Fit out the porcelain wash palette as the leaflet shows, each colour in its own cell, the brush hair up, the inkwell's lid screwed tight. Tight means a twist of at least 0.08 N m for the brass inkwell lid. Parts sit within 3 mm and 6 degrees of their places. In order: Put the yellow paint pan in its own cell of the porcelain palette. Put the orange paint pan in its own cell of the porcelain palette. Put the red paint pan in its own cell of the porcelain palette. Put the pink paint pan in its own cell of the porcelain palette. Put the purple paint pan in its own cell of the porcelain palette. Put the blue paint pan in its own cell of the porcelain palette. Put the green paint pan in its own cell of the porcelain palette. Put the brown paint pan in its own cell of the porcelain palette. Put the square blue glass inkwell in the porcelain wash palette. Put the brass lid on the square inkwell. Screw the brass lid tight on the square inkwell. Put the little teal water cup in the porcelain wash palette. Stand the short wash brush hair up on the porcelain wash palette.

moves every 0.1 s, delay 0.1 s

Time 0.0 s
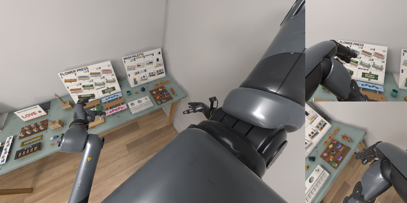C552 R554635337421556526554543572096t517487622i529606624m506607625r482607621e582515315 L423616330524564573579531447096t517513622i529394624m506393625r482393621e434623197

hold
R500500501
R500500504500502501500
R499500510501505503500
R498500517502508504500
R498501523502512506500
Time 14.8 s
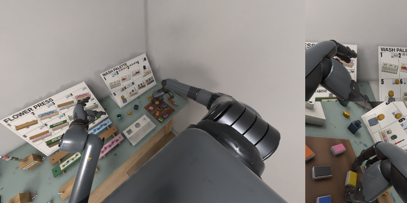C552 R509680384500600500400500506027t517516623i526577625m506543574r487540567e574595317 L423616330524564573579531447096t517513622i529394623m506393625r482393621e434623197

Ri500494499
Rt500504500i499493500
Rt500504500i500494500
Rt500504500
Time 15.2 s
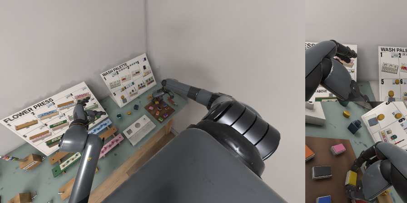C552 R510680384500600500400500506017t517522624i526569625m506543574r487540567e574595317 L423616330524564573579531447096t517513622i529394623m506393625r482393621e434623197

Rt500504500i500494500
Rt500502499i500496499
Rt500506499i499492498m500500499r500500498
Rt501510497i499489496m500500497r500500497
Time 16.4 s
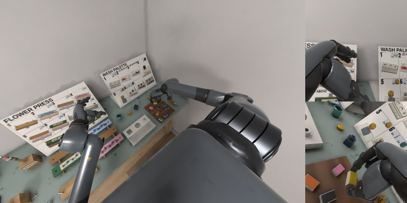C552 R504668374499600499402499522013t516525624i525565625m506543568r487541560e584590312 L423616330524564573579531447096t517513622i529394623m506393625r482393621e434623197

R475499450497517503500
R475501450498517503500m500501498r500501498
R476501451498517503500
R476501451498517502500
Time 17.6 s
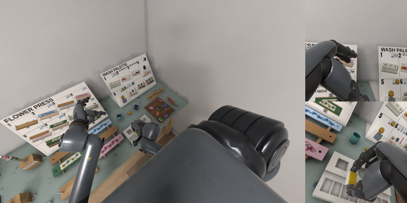C552 R473668312486599496446496584014t516524624i525565625m506545564r486542556e569616248 L423616330524564573579531447096t517513622i529394623m506393625r482393621e435623197

R491515481499506501500e500501502
R495513490500503501500e504502510
R499508496e504501509
hold
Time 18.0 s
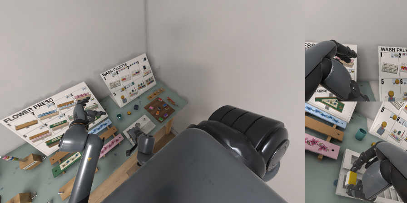C552 R469673305485599497453496588014t516524624i525565625m506545564r486542556e568616247 L423616330524564573579531447096t517513622i529394623m506393625r482393621e434623197

R500500500
hold
hold
R500503502500498500500
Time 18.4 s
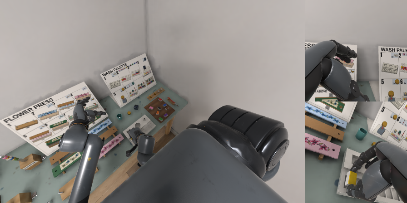C552 R469674305484599497453495588014t516524624i525565625m506545564r486542556e569616248 L423616330524564573579531447096t517513622i529394623m506393625r482393621e434623197

R500506503500497500500
R500506503500498500500
R499504502500499500500
R499504500
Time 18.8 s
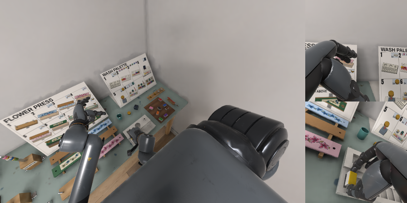C552 R469676305485599497451495587014t516524624i525565625m506545564r486542556e569616249 L423616330524564573579531447096t517513622i529394623m506393625r482393621e434623197

R500504499
R501502500
R502503500
R502503500
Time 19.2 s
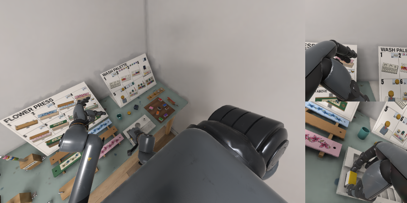C552 R469677306485599496451495587014t516525624i525565625m506545564r486542556e569617250 L423616330524564573579531447096t517513622i529394623m506393625r482393621e434623197

R502503500500500498500
R501504499501500495500
R499504499502500493500
R499504499502500491500
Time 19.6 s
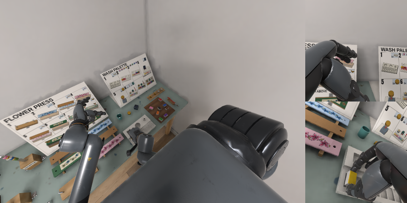C552 R469677306489599497450497587013t517525624i525565625m506545564r486542556e568617250 L423616330524564573579531447096t517513622i529394623m506393625r482393621e434623197

R499504499502500492500
R499504500501500495500
hold
R501504500
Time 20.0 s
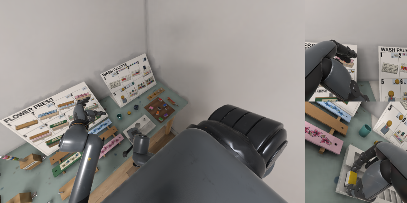C552 R468677306498600499450500587014t517525624i525565625m506545564r486542556e564619251 L423616330524564573579531447096t517513622i529394623m506393625r482393621e434623197

hold
hold
R502502500500500503500
R502499500499500507500
R502497500498500509500
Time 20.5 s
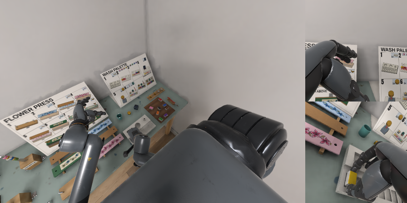C552 R469677306494600499450498587014t517525624i525565625m506545564r486542556e565618250 L423616330524564573579531447096t517513622i529394623m506393625r482393621e435623197

R501496500498500509500
R501497500
hold
hold
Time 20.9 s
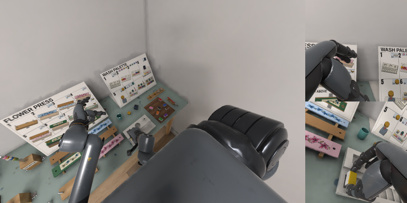C552 R469676305485599497451495587014t517525624i525565625m506545564r486542556e568617249 L423616330524564573579531447096t517513622i529394623m506393625r482393621e434623197

hold
R500501500500499500500
R500502499
R501503499500499500500
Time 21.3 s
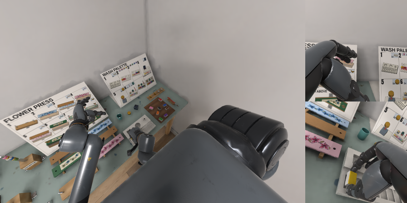C552 R469676305485599497450495587014t517525624i525565625m506545564r486542556e569617250 L423616330524564573579531447096t517513622i529394623m506393625r482393621e434623197

hold
R502502500
hold
R501501499500500498500
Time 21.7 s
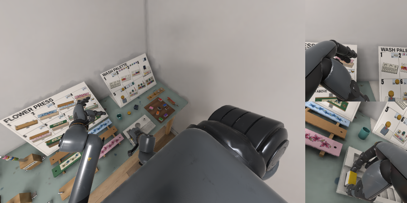C552 R469677305485599496450495586014t517525624i525565625m506545564r486542556e569616250 L423616330524564573579531447096t517513622i529394623m506393625r482393621e434623197

R501501499501500497500
R499501500501500495500
R499502500502500493500
R498502499502500492500
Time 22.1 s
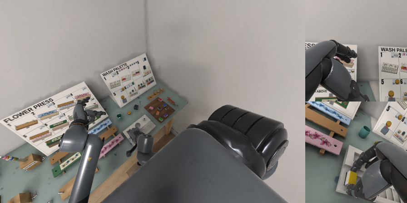C552 R469677305491600497449497586014t517525624i525565625m506545564r486542556e568617250 L423616330524564573579531447096t517513622i529394623m506393625r482393621e434623197

R498502499502500493500
R499502499501500496500
R500502500
hold
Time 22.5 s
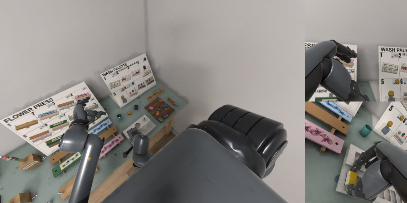C552 R469677305499600500449500586014t516525624i525565625m506545564r486542556e564619250 L423616330524564573579531447096t517513622i529394623m506393625r482393621e435623197

hold
R500501500t502505499i500494499
R500500500t499500500i500499500
Rt500499500i500501500
Rt500498500i500502500
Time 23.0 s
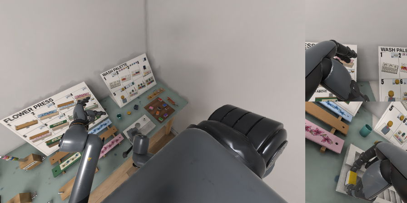C552 R469677305499600499449500586015t516524624i525566626m506545564r486542556e564619250 L423616330524564573579531447096t517513622i529394623m506393625r482393621e434623197

Rt500498500i500502500
Rt500497500i500503500
R500498501t501496500i501507500m500499504r500499504
R500494501t501498500i501507499m500498507r500498506
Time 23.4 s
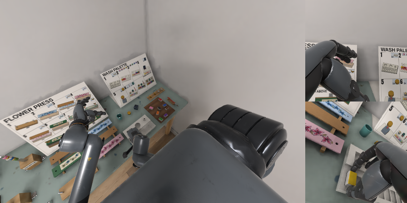C552 R469677305499600500449500586018t516522624i525568626m506545564r486542556e564619250 L423616330524564573579531447096t517513622i529394623m506393625r482393621e434623197

R502488503500501500500i501507499m500498507r500498508
R505483506500504500500m500500507
R514482516500509500500i500499500r500500504e504499504
R522483526500514500500m500501503e506500507
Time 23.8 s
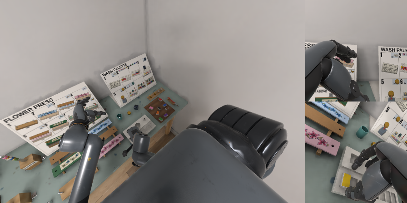C552 R470672306499600500451500587023t517520624i526575624m506543571r487540564e564618250 L423616330524564573579531447096t517513622i529394623m506393625r482393621e434623197

R524488529500517500500m500500502r500500502e504500508
R524494528500518499500i500499500e498501503
R525498530500518499500e495501499
R526499531500519500500e497502504
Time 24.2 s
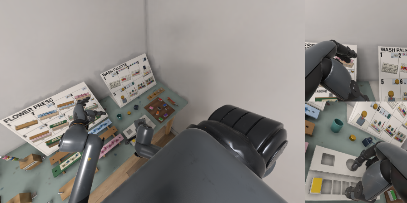C552 R480667318499600500473500596022t517520624i526573625m506544575r487540566e566618252 L423616330524564573579531447096t517513622i529394623m506393625r482393621e434623197

R527499532500519500500e501502512
R528500533500518499500e499503513
R528500533500518499500e495504509
R527500533500518500500e491505506
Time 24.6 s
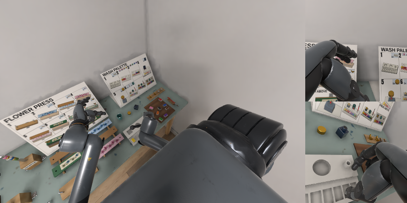C552 R492667332499600500501500600022t517520624i526573625m506544575r487540567e566619255 L423616330524564573579531447096t517513622i529394623m506393625r482393621e434623197

R526501531500518500500e492504510
R526503530500518499500e498503519
R526508530500518499500e498503520
R524512529501517499500e492504515
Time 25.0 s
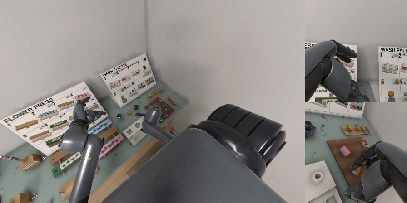C552 R504668345499600499528501596022t517520624i526573625m506544575r487540567e563621261 L423616330524564573579531447096t517513622i529394623m506393625r482393621e435623197

R518513522501514500500e490503510
R513512515500511500500
R507507507
hold
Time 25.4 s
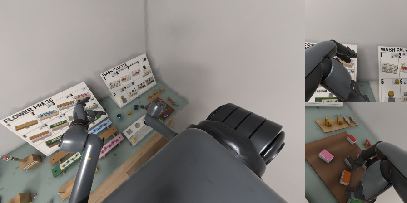C552 R512673355499600500548501588022t517520624i526573625m506544575r487540567e560622265 L423616330524564573579531447096t517513622i529394623m506393625r482393621e434623197

hold
hold
R496503504
R494506507
R495507505
